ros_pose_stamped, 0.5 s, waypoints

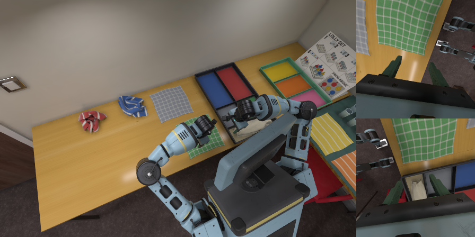R 444 -143 1001, 6 0 -100, 100 0 6, 70. L 446 82 1004, 5 0 -100, -100 0 -5, 70. Base. Camera 172 359 1943, 41 -22 -89, -41 -91 4
right_pose: {position: {x: 0.4441, y: -0.1428, z: 1.0009}, orientation: {x: 0.706, y: 0.708, z: 0.019, w: 0.021}}
right_gripper: {position: 0.0704}
left_pose: {position: {x: 0.4464, y: 0.0822, z: 1.0035}, orientation: {x: -0.707, y: 0.706, z: -0.018, w: 0.019}}
left_gripper: {position: 0.0702}
base: {forward: 0.0000, left: 0.0000, turn_left: 0.000}

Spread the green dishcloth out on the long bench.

right_pose: {position: {x: 0.4441, y: -0.1431, z: 1.0006}, orientation: {x: 0.706, y: 0.708, z: 0.019, w: 0.020}}
left_pose: {position: {x: 0.4465, y: 0.0820, z: 1.0035}, orientation: {x: -0.707, y: 0.706, z: -0.018, w: 0.020}}
base: {forward: 0.0002, left: 0.0058, turn_left: 0.000}
